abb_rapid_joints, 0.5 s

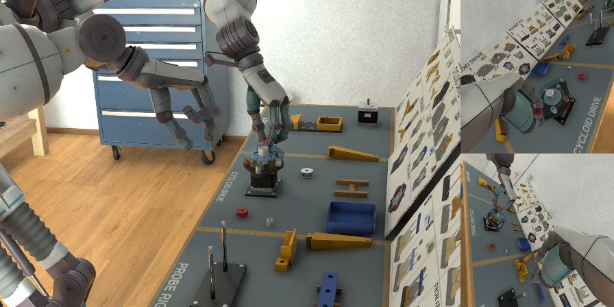R joints 85 85 -47 130 77 -52 3, 619 -333 254, 32 -7 -95, 73 65 20, 10, tips 21 36 153, 24 79 155, 9 55 93. L joints 147 37 -134 118 62 -33 65, 682 57 111, -1 -1 -100, -84 54 1, 15, tips 22 -40 153, 33 -74 155, 8 -75 154. Torso joints 442. Base. Camera 950 -1467 691, -21 90 -37, 98 22 -4
T_ROB_R: MoveAbsJ [84.6,85.3,-47.2,130.0,77.2,-52.2,3.2], vmax, fine, tool0;
T_ROB_R: g_MoveTo 10.5;
T_ROB_R: Set_thumb [21.3,36.2,153.2];
T_ROB_R: Set_index [23.6,79.4,154.7];
T_ROB_R: Set_middle [8.6,54.6,93.3];
T_ROB_L: MoveAbsJ [147.0,36.9,-134.2,118.4,62.2,-33.1,65.3], vmax, fine, tool0;
T_ROB_L: g_MoveTo 14.7;
T_ROB_L: Set_thumb [21.8,-39.7,152.8];
T_ROB_L: Set_index [33.0,-74.4,154.9];
T_ROB_L: Set_middle [7.8,-75.1,153.8];
Set_torso [442.2];
Set_base [0.0,0.0,0.0];

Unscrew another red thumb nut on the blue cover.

T_ROB_R: MoveAbsJ [84.6,85.3,-47.1,129.9,77.3,-52.2,3.1], vmax, fine, tool0;
T_ROB_R: Set_thumb [21.5,36.2,153.5];
T_ROB_R: Set_index [23.6,79.8,154.8];
T_ROB_R: Set_middle [8.6,54.6,93.0];
T_ROB_L: MoveAbsJ [141.2,30.4,-124.6,119.8,60.0,-70.6,112.3], vmax, fine, tool0;
T_ROB_L: g_MoveTo 0.3;
T_ROB_L: Set_thumb [25.4,-68.0,142.7];
T_ROB_L: Set_index [30.8,-57.7,148.9];
T_ROB_L: Set_middle [7.9,-63.4,148.3];
